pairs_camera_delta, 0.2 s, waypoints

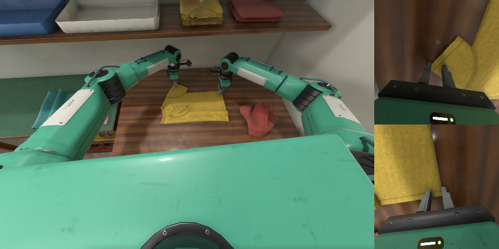R 209 -216 802, 0 45 89, -7 -89 45, 25. L -76 -267 828, 0 44 90, 6 89 -44, 26. Base. Camera 1397, 0 -45 -90

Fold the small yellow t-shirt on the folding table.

R: position x=+0 y=+2 z=+3 | L: position x=+0 y=+2 z=+3 rotation rx=-0.1 ry=+0.0 rz=+0.0 | base forward=+0 left=+0 turn_left=+0.0
